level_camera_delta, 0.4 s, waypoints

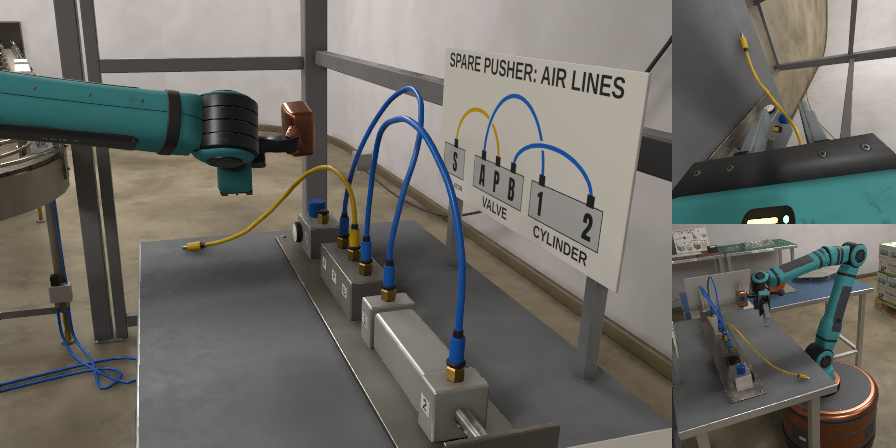R -154 252 1035, -6 46 88, -6 -89 46, 41. Camera 452, 0 31 95, 100 -1 0

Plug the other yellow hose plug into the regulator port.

R451515549497418443500
